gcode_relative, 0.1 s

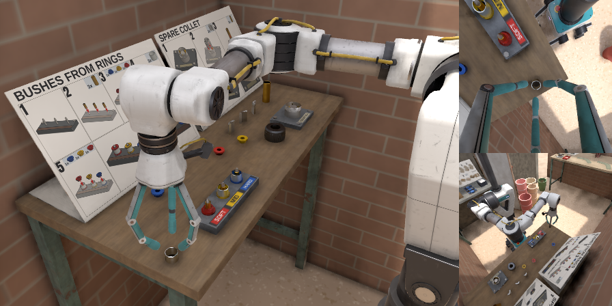R 413 257 51, 0 -1 -100, -57 82 0, 39, tips 0 -26 200, 22 13 200, -22 13 199. Base. Camera 15 610 573, 50 -68 -54, -80 -60 0

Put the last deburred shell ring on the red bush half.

G91 G1 X0.5 Y0.3 Z-6.7 A0.0 B0.0 C0.0 S39.3
